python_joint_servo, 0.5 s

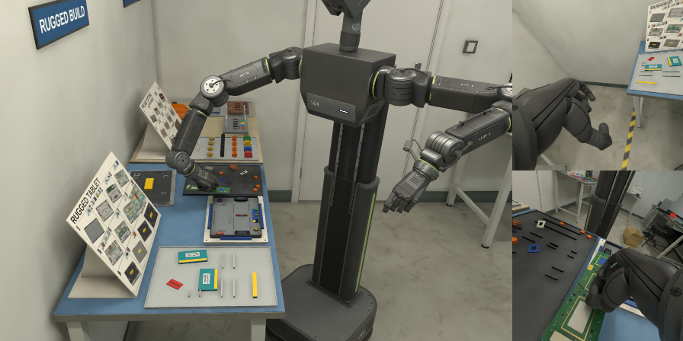R joints 66 44 -118 58 124 -80 -122, 369 -360 55, -28 -23 -93, -64 77 0, 10, tips 15 23 91, 15 53 92, 6 38 53, -8 36 47, -19 35 43. L joints 76 104 -91 124 86 -36 27, 400 374 307, 0 -31 -95, -100 0 0, 30, tips 13 -10 91, 13 -69 92, 5 -37 62, -8 -33 56, -18 -32 49. Torso joints 871. Base. Camera 1325 710 875, -67 -58 -46, -66 75 3
right.servo_j([1.157, 0.774, -2.053, 1.007, 2.172, -1.397, -2.125])
right.gripper.move(0.010)
right.move_thumb(0.015, 0.023, 0.091)
right.move_index(0.015, 0.053, 0.092)
right.move_middle(0.006, 0.038, 0.053)
right.move_ring(-0.008, 0.036, 0.047)
right.move_little(-0.019, 0.035, 0.043)
left.servo_j([1.332, 1.813, -1.582, 2.173, 1.498, -0.628, 0.464])
left.gripper.move(0.030)
left.move_thumb(0.013, -0.010, 0.091)
left.move_index(0.013, -0.069, 0.092)
left.move_middle(0.005, -0.037, 0.062)
left.move_ring(-0.008, -0.033, 0.056)
left.move_little(-0.018, -0.032, 0.049)
torso.move(0.871)
base.move(0.000, 0.000, 0.000)

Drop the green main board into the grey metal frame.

right.servo_j([1.127, 0.790, -1.991, 1.002, 2.270, -1.335, -1.967])
right.gripper.move(0.000)
right.move_thumb(0.015, 0.026, 0.089)
right.move_index(0.015, 0.049, 0.090)
right.move_middle(0.006, 0.038, 0.054)
right.move_little(-0.018, 0.035, 0.044)
left.move_thumb(0.014, -0.010, 0.091)
base.move(0.000, 0.000, 0.001)
